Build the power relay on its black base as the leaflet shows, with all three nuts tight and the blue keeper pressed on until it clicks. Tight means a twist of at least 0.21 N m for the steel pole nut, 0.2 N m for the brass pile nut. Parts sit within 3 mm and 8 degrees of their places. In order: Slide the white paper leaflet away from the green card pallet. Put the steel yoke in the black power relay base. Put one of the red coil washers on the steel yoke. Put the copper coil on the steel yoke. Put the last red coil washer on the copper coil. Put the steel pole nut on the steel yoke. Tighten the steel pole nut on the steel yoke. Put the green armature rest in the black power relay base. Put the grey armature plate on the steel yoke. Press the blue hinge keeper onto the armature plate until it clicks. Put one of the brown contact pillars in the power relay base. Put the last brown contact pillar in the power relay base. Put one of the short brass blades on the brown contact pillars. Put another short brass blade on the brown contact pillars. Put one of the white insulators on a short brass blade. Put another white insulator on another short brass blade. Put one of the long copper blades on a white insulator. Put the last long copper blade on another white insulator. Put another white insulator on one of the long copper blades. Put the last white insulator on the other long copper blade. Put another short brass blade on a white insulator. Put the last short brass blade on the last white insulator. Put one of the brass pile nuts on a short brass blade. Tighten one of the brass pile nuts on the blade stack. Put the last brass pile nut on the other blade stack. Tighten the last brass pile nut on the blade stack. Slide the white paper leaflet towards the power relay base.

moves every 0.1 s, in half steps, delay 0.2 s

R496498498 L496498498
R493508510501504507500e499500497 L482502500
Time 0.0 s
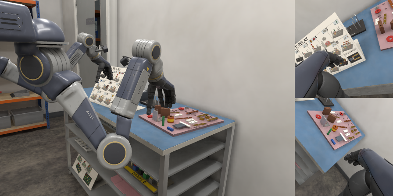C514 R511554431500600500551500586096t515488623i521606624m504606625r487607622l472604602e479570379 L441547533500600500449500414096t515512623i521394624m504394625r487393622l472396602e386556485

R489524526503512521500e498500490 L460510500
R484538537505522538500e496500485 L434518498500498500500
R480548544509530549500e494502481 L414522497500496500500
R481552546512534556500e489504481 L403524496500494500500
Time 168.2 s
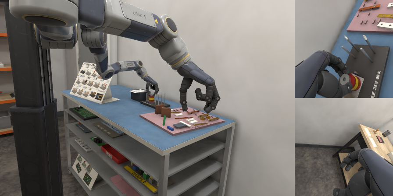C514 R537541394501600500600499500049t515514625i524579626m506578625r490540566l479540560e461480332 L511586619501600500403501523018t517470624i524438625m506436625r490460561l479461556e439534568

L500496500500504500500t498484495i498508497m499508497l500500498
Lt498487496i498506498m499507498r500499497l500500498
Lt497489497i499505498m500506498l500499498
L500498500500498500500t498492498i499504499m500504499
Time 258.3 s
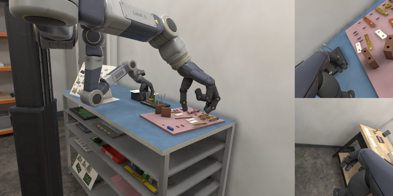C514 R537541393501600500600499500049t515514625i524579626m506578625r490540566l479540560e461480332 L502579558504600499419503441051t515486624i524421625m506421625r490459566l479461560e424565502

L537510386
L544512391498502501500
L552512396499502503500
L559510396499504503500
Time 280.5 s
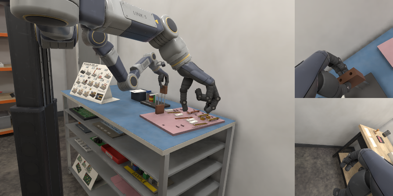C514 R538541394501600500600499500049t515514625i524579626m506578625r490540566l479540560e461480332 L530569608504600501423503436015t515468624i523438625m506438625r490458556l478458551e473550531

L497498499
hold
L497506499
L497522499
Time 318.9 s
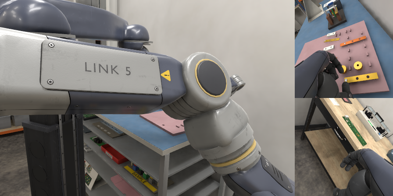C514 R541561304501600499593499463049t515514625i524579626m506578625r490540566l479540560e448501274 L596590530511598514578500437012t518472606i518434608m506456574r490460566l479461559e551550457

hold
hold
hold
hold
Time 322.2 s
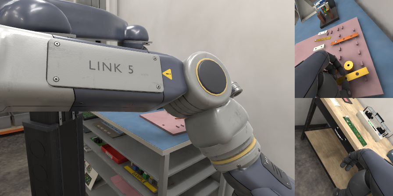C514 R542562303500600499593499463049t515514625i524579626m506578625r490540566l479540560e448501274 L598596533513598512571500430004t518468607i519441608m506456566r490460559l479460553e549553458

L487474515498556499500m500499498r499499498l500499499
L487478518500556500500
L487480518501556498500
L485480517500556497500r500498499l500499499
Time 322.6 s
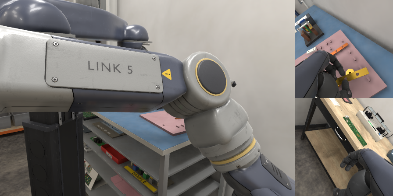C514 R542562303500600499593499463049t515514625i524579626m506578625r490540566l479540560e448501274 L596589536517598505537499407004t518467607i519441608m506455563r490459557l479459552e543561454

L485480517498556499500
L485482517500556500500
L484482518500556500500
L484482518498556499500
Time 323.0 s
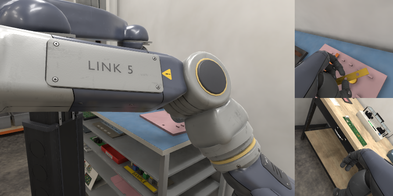C514 R542562303500600499593499463049t515514625i524579626m506578625r490540566l479540560e448501274 L594585540519598497494498400004t518467607i519441608m506455563r490457556l478458551e539565457

L486480519498556499500
L486480519498556499500
L486480519498556499500
L484478523498556499500e506470554
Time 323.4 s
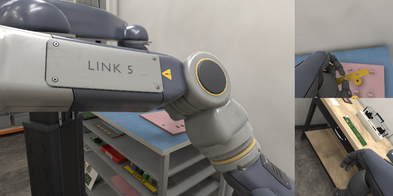C514 R542562303500600499593499463049t515514625i524579626m506578625r490540566l479540560e448501274 L591581544516598489453497412004t518467607i519441608m506455563r490457556l478458551e538563466

L480476525498552499500e505464555
L478480524500534500500
L479488522500516500500t500495498i500505498
L488494513t500496499
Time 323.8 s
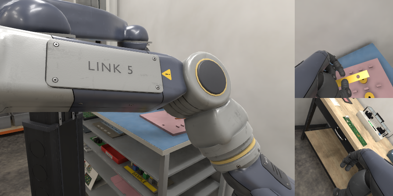C514 R542562303500600499593499463049t515514625i524579626m506578625r490540566l479540560e448501274 L587577549511598482423497437000t518461603i520449604m506455563r490457556l478458551e539556477

L502498494500498500500t499501504i499500504m500501512r500503511l501503509
Lt500499503
Lt500498502i500500502r500502509
Lt500495500i500501500
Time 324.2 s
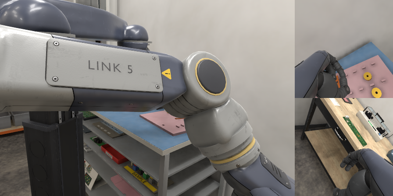C514 R542562303500600499593499463049t515514625i524579626m506578625r490540566l479540560e448501274 L586576550510598481420496439000t518461605i519448607m506457568r490459561l479460555e539555478

Lt500497498i501504498m499500500r500500499
Lt501494496i502507496m500500497r500500497l500500498 B500500502
Lt501491494i502510494l501500497 B498502512
Lm500500497r500500497 B494505528
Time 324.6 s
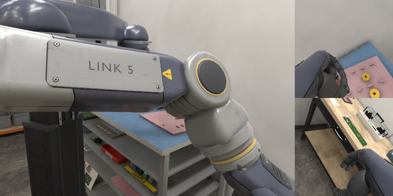C514 R542562303500600499593499463049t515514625i524579626m506578625r490540566l479540560e448501274 L586576550510598482421496439000t517459606i519448608m506456574r490460566l479461560e539556478

Lm500500497r500500497l501499497 B490508544
Lm500500497r500500497 B488510555
Lm500500497r500500497l500500498 B487511562
Lm500500497r500500497l500500498 B486512565
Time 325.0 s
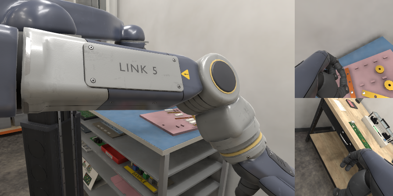C514 R550562316500600500596500473049t515514625i524579626m506578625r490540566l479540560e462501279 L569576566511598483427497431000t517459606i519449608m506456570r490460562l479460556e526556493

Lm500500497l500500498 B487511561
Lm500500497r500499497l500499498 B489509552
Lm500500497l500499498 B492506540
B495504524
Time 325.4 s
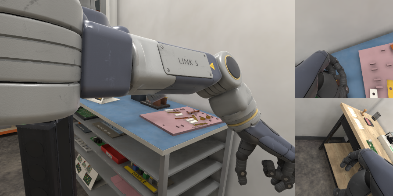C514 R561562344501600499600499491049t515514625i524579626m506578625r490540566l479540560e481501290 L532576593515598485442496419000t517459606i519449608m506456566r490460559l479460553e505555512

Lm500499498r499499499l500499499
Ll500499499
Lr500499499
Lr500498499
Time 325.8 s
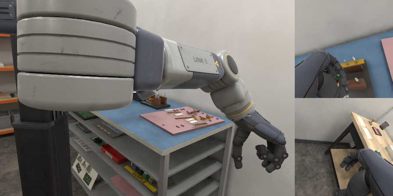C514 R563562353501600499600499497049t515514625i524579626m506578625r490540566l479540560e485501293 L519576599516598486447496415000t517459606i519449608m506456563r490459557l478459552e500556516

hold
hold
hold
hold
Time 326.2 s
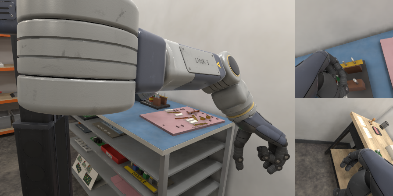C514 R563562353501600500600499497049t515514625i524579626m506578625r490540566l479540560e485501293 L520576599515598486447496415000t517459606i519449608m506455563r490457556l478458551e500556516

L512488485500508500500
L529480471500516500500t502495497i501505496m500500501r500501502l500501501
L546488454502526499500t501504500i499495499m500500502r500502504l501501504
L561504440502536499500t501511501i498487500m500501506r500502508l500501505
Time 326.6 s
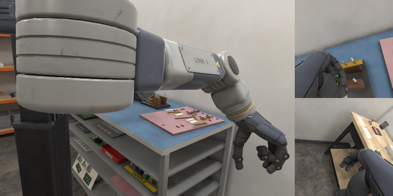C514 R563562353501600499600499497049t515514625i524579626m506578625r490540566l479540560e485501293 L523574596515598485442496419000t517459606i519449608m506455563r490457556l478458551e501555515

L571518433503546501500t500513503i498486501m500501510r500501505l501502507
L576524430503554501500i499490501
L579524428502558499500t500505500r500500502
L579524428499560498500m500500502r500500502
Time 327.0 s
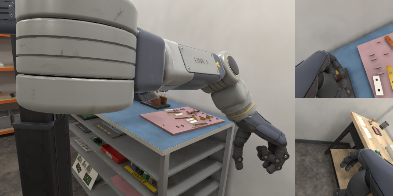C514 R563562353501600500600499497049t515514625i524579626m506578625r490540566l479540560e485501293 L536577584510598484421498438007t517469607i518437608m506456571r490459563l479460557e504558509

L579526428501560497500r500500502l500500501
L579528428501560497500r500500502
L577528429502556499500
L574526431501552497500r500501501
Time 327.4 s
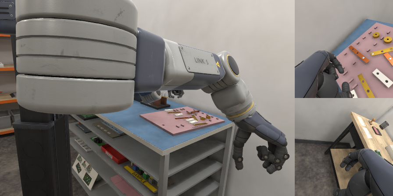C514 R563562353501600500600499497049t515514625i524579626m506578625r490540566l479540560e485501293 L553583567502598482402499480011t517472606i518435608m506456574r490459565l479461559e507558506

L567524435501544497500
L557522445501532497500
L539522462501522497500
L524518474502514499500
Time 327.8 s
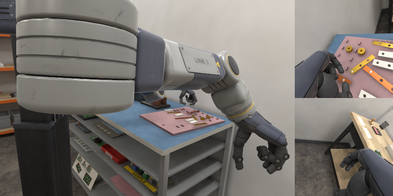C514 R563562353501600500600499497049t515514625i524579626m506578625r490540566l479540560e485501293 L569589553496598483402499518011t517472606i518435608m506456574r490460566l479461560e511556505

L509508489
L501502497499502498500
hold
hold
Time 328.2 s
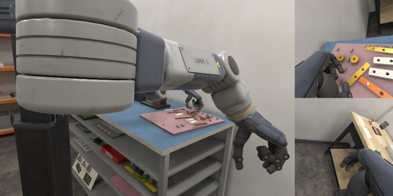C514 R563562353501600500600499497049t515514625i524579626m506578625r490540566l479540560e485501293 L574592548495598483404500527011t517472606i518435608m506456574r490460566l479461560e512555504

L499512488
L500526478500498500500
L500534478
L499538484
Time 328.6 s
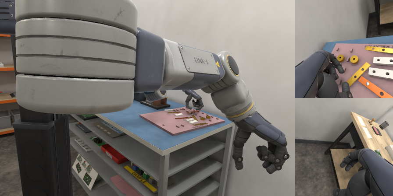C514 R563562353501600499600499497049t515514625i524579626m506578625r490540566l479540560e485501293 L574595546496598483404500527011t517472606i518435608m506456574r490460566l479461560e511557502

L499534491
L499526496
L499514498
hold
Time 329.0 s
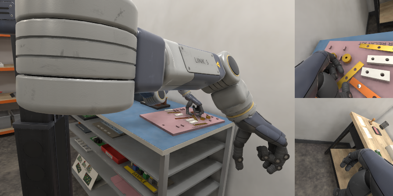C514 R563562353501600500600499497049t515514625i524579626m506578625r490540566l479540560e485501293 L575602544496598483403500526011t517472606i518435608m506456574r490460566l479461560e510560500

hold
hold
hold
L497500499
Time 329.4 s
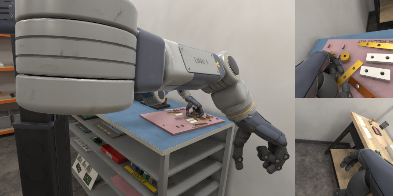C514 R563562353501600500600499497049t515514625i524579626m506578625r490540566l479540560e485501293 L575603544496598483403500526011t517472606i518435608m506456574r490460566l479461560e510560500

L497502499
hold
L497502499
Lt500500501
Li499499500
hold
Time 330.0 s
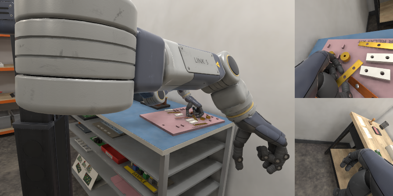C514 R563562352501600500600499497049t515514625i524579626m506578625r490540566l479540560e485501293 L575604544496598483403500526011t517472606i518435608m506456574r490460566l479461560e510560500

hold
Lt500495500i501505500
hold
hold
Li500505500
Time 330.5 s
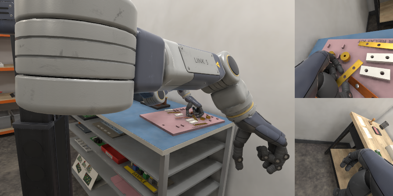C514 R563562352501600500600499497049t515514625i524579626m506578625r490540566l479540560e485501293 L575603544496598483403500526009t518470606i518436608m506456574r490460566l479461560e510560500

Lt500502500i500501500
L499504498t500500499i500504498m500500498r500500498l500500498
Li501503498m500500497
Lt500497499i501504499m500500497r500500497l501500497
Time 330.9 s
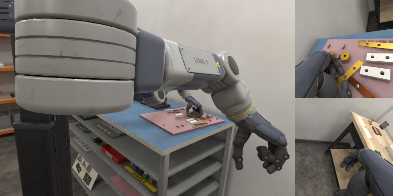C514 R563562352501600500600499497049t515514625i524579626m506578625r490540566l479540560e485501293 L575603544496598483403500526005t518468606i518439608m506456574r490460566l479461560e510560500

Lt500497499m500500497l501499498
L497488499r500499498
L496472501500498500500m500500498l500499499
L490450507500496500500t500497499i500504498r500499498l500500499
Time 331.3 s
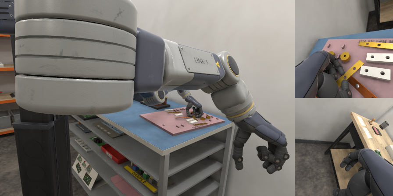C514 R563562352501600500600499497049t515514625i524579626m506578625r490540566l479540560e485501293 L575603544496598483403500526004t518467606i519440608m506456570r490460563l479461557e510560500

L477432516498492501500t500498499m500500499l500500499
L462428530498486501500m500500498r500499498l500500498
L451440545498484501500r500499498
L444454557497482499500m500499498l500499498
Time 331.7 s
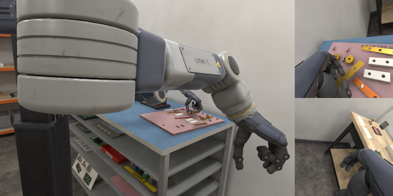C514 R563562352501600500600499497049t515514625i524579626m506578625r490540566l479540560e485501293 L570590547496598482402500519004t518467606i518440608m507456568r490459561l479460555e510559501

L442464561497480499500m500499498r499500498
L439470563498480501500
L438474561498480501500r500500499
L435476558498480501500m500500499l500500499
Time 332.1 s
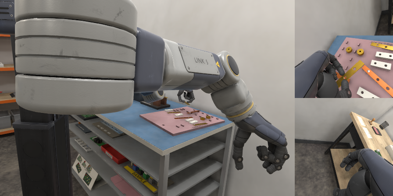C514 R563562353501600500600499497049t515514625i524579626m506578625r490540566l479540560e485501293 L560582559499598481400500506004t518467606i518440608m507455566r490458559l478459553e507556508

L435472558498480501500
L435472561497478499500
L435474561497478499500
L435476561498480501500
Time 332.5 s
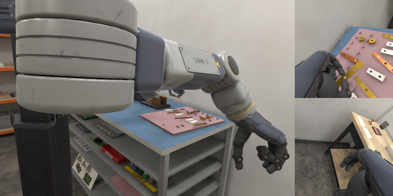C514 R563562353501600500600499497049t515514625i524579626m506578625r490540566l479540560e485501293 L546577573502598479400500490004t518467606i518440608m507455565r490458558l478459553e503552516

L435476561498482501500
L435478561498482501500
L432482560500482500500
L434492556500484500500
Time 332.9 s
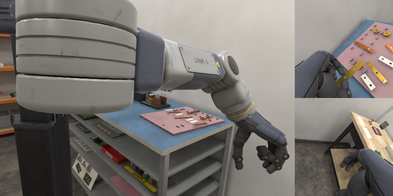C514 R563562353501600500600499497049t515514625i524579626m506578625r490540566l479540560e485501293 L530571589505597477404499474004t518467606i518440608m507455565r490458558l478459552e496546525

L441508549499486498500
L457522536500490500500
L475528520
L490524507
